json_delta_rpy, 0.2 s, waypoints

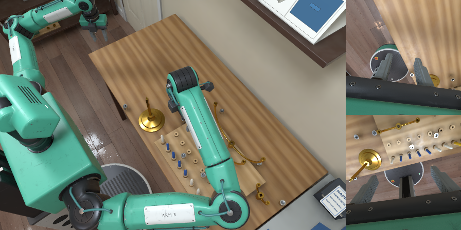R 482 -141 346, -2 0 -100, -13 -99 0, 106. L 445 451 284, 0 0 -100, 80 -60 0, 44. Base. Camera 226 -487 1146, 26 40 -88, 81 -58 -3

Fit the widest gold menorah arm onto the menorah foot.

{"right": {"position": {"x": 5.8, "y": -4.6, "z": 1.4}, "rotation": {"roll": 0.9, "pitch": 1.2, "yaw": -9.0}, "grip": 0.90}, "left": {"position": {"x": 0.0, "y": -0.1, "z": -0.2}}, "base": {"forward": 0.0, "left": -0.2, "turn_left": 0.0}}
